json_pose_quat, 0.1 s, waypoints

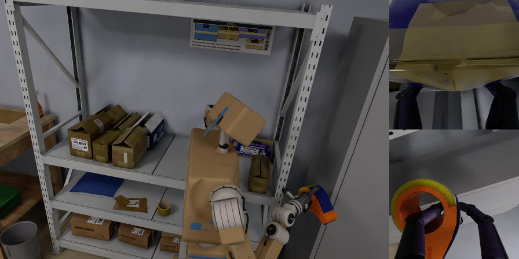R 445 17 247, 75 66 7, 16 -29 94, 20, tips 0 -23 146, 0 14 146. L 278 750 99, 70 -13 -71, 18 98 0, 94, tips 0 57 146, 0 -54 147. Base. Camera -112 -982 976, 1 90 -43, 100 2 7
{"right": {"position": [0.445, 0.017, 0.247], "rotation": [0.190, 0.379, 0.565, 0.708], "gripper": 0.020, "thumb": [0.000, -0.023, 0.146], "index": [0.000, 0.014, 0.146]}, "left": {"position": [0.278, 0.750, 0.099], "rotation": [0.382, 0.084, 0.920, -0.036], "gripper": 0.094, "thumb": [0.000, 0.057, 0.146], "index": [0.000, -0.054, 0.147]}, "base": [0.000, 0.000, 0.000]}

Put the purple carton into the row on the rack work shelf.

{"right": {"position": [0.445, 0.017, 0.248], "gripper": 0.005, "thumb": [0.000, 0.005, 0.133], "index": [0.000, -0.024, 0.123]}, "left": {"position": [0.278, 0.750, 0.091], "rotation": [0.381, 0.081, 0.920, -0.033], "gripper": 0.080, "thumb": [0.000, 0.032, 0.146], "index": [0.000, -0.017, 0.143]}, "base": [0.000, 0.001, -0.001]}
